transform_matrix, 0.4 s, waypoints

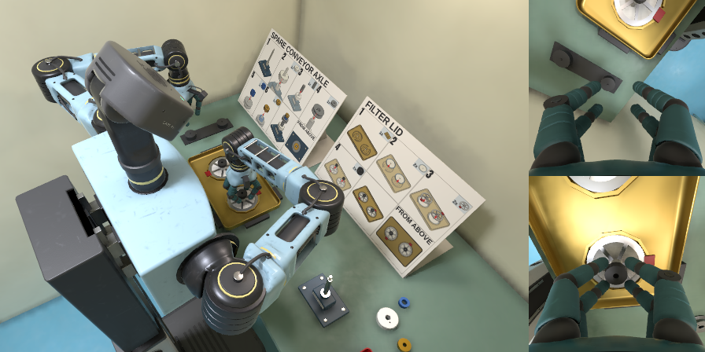R 319 142 38, 0 -1 -100, 97 -22 0, 20, tips 19 -18 131, 19 18 131, -19 19 131, -19 -18 131. L 308 441 140, 0 0 -100, -91 -42 0, 40, tips 18 28 131, 19 -28 131, -19 -28 131, -19 28 131. Base. Camera -19 -445 967, 36 51 -78, 82 -58 0
right matrix: 0.223 0.975 0.000 0.319 0.975 -0.223 -0.006 0.142 -0.006 0.002 -1.000 0.038; gripper: 0.020; thumb: 0.019 -0.018 0.131; index: 0.019 0.018 0.131; middle: -0.019 0.019 0.131; ring: -0.019 -0.018 0.131
left matrix: 0.423 -0.906 0.000 0.308 -0.906 -0.423 -0.004 0.441 0.004 0.002 -1.000 0.140; gripper: 0.040; thumb: 0.018 0.028 0.131; index: 0.019 -0.028 0.131; middle: -0.019 -0.028 0.131; ring: -0.019 0.028 0.131
base: 0.000 0.000 0.000

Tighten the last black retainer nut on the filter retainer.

right matrix: -0.783 0.622 -0.001 0.320 0.622 0.783 -0.001 0.142 0.000 -0.001 -1.000 0.038; thumb: 0.019 -0.019 0.131; middle: -0.019 0.018 0.131
